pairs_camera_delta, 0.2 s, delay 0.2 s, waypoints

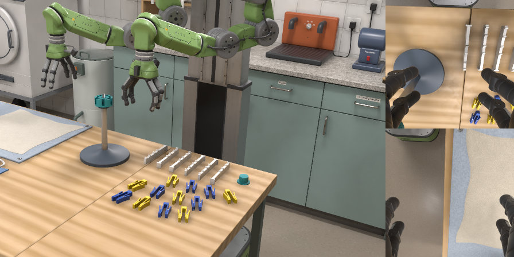R -524 -191 1912, -4 92 38, -40 33 -85, 126, tips 18 -74 147, 18 74 147, -18 74 147, -18 -74 147. L -169 -83 1625, -8 94 33, 89 22 -41, 81, tips 19 48 147, 18 -49 147, -18 -49 146, -18 49 146. Base. Camera 741, 5 -92 -38

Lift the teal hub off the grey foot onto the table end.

R: position x=+0 y=+0 z=+0 rotation rx=+0.2 ry=-0.1 rz=+0.1 middle middle_x=+0 middle_y=+0 middle_z=+0 | L: position x=-56 y=-64 z=-34 rotation rx=-1.5 ry=+0.2 rz=+0.9 grip=+1 index index_x=+0 index_y=+0 index_z=-1 middle middle_x=+0 middle_y=+0 middle_z=+0 ring ring_x=+0 ring_y=+0 ring_z=+0 | base forward=+0 left=+1 turn_left=+0.0
